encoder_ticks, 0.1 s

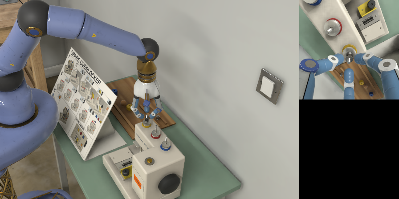R joints 86 34 50 97 -28 60 -134, 372 -364 264, 4 -1 -100, -28 96 -2, 23, tips 0 -19 147, 17 9 146, -17 10 146. Torso joints 571. Base. Camera -288 -1024 1037, 57 56 -61, 72 -69 4
3026,2439,2612,3149,1729,2735,520,23,0,-19,147,17,9,146,-17,10,146,571,0,0,2048

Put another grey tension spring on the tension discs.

3007,2421,2623,3134,1746,2765,534,24,0,-20,147,18,10,146,-18,9,146,571,0,0,2048
